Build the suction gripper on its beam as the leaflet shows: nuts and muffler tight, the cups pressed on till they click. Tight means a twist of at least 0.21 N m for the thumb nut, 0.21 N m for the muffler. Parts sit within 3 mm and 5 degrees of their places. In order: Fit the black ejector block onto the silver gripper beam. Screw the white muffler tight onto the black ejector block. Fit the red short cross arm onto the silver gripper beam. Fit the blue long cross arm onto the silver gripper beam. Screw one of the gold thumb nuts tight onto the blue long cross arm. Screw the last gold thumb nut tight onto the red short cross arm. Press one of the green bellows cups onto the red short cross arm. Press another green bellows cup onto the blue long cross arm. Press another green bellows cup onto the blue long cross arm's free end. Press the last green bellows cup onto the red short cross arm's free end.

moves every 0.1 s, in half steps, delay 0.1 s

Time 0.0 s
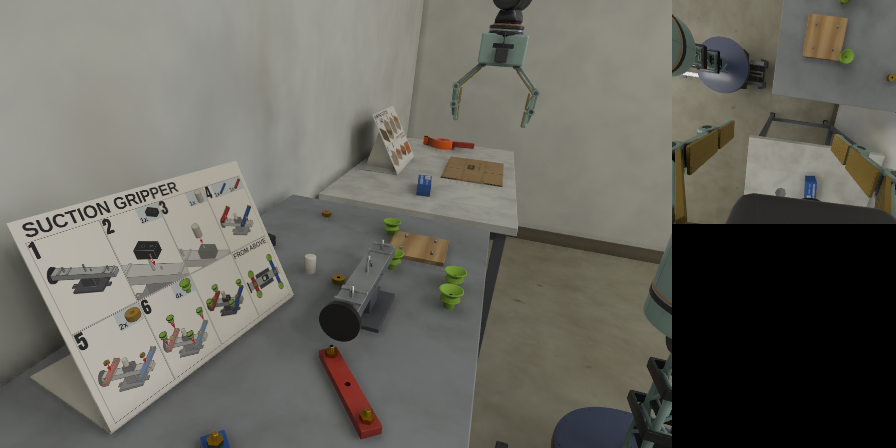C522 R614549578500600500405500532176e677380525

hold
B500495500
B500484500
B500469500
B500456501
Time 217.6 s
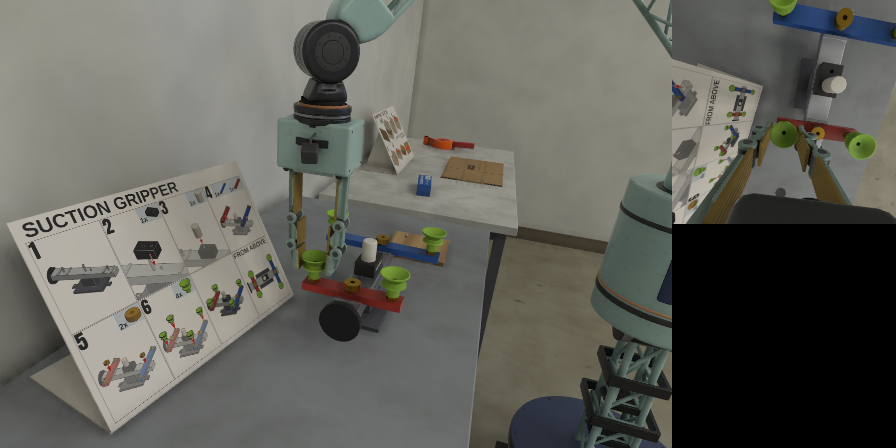C522 R497589426500600500595500469047e582426449

R500516500
R500510500
R500506500
R500500500
R500498500
R500496500
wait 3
R500498500500500500510
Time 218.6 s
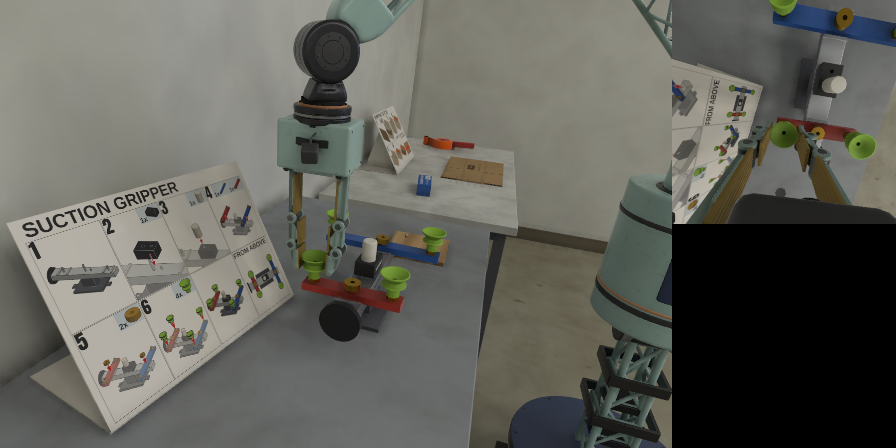C522 R497589426500600500595500469047e582426449

R500502500500500500512
hold
hold
R500500500
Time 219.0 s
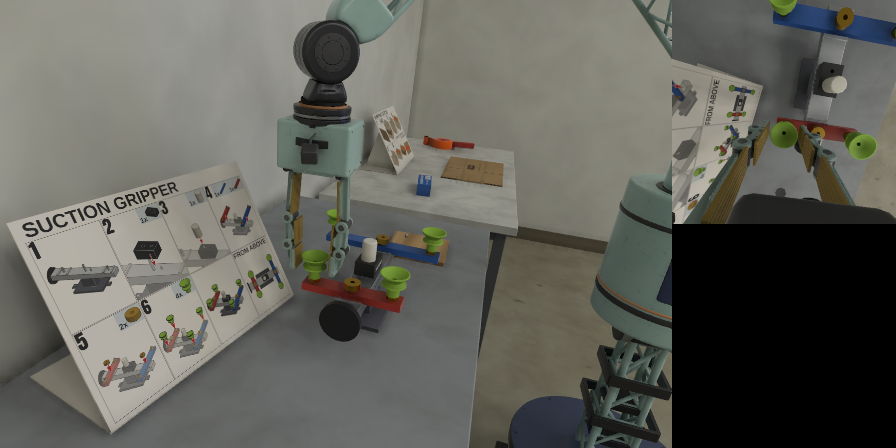C522 R497589426500600500595500469059e582426449

hold
hold
R500482500
R500462500
R500434500
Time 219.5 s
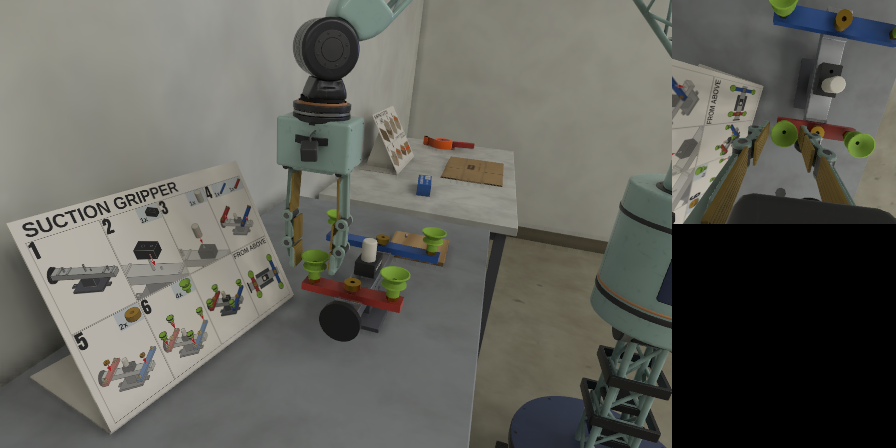C522 R497586426500600500595500469059e583425449

R500418500500500500531
R500406500
R500406500
R498418500
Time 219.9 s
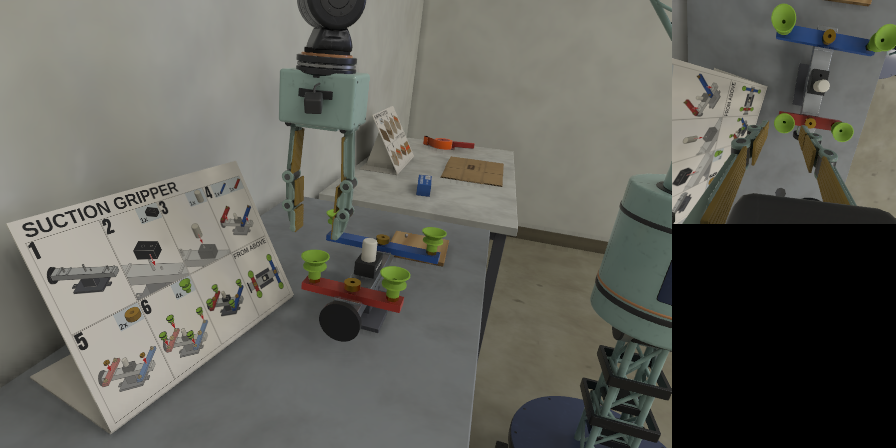C522 R497568426499600500595501469068e589416451

R500432500
R500454500
R500472498
hold
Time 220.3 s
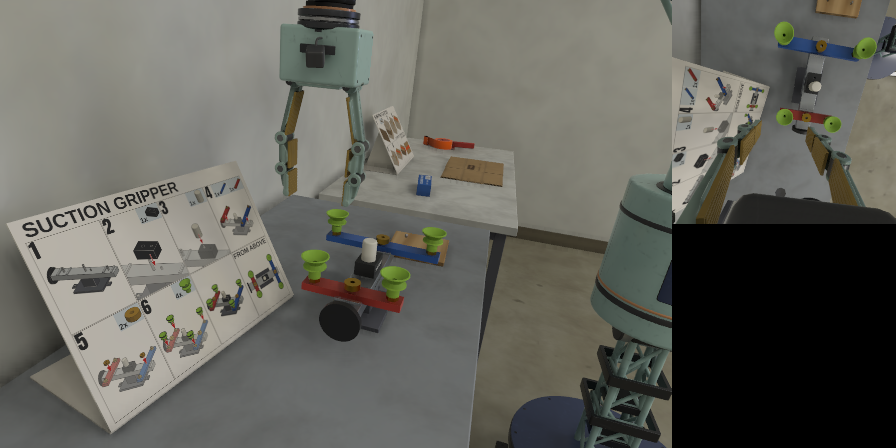C522 R497555426499600500595501469090e595410452

hold
R498502500
hold
hold
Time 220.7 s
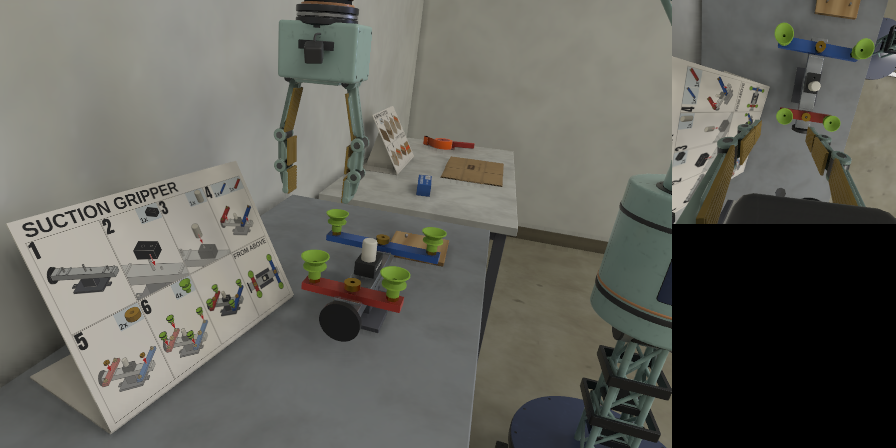C522 R497554426500600500595500469090e595410452

hold
hold
hold
hold
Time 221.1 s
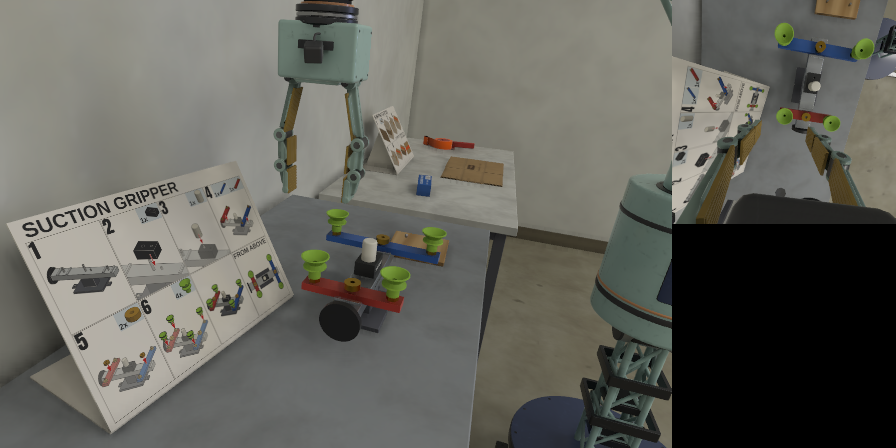C522 R497554426500600500595500469090e595410452

hold
hold
hold
hold
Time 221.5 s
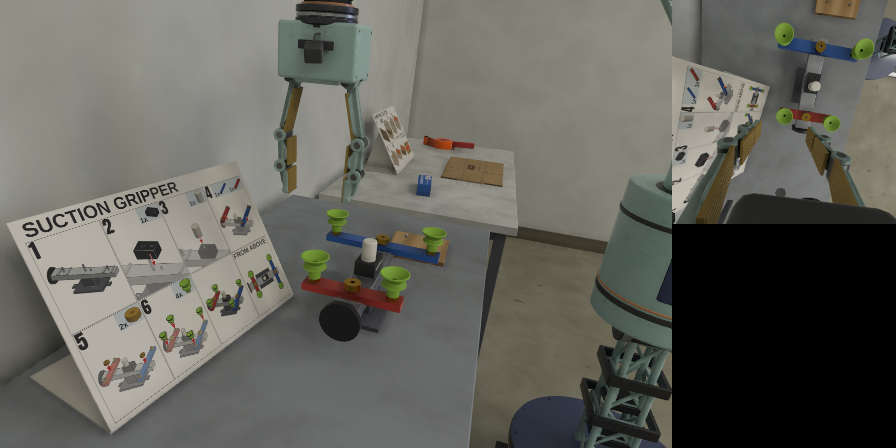C522 R497555426500600500595500469090e595410452

done
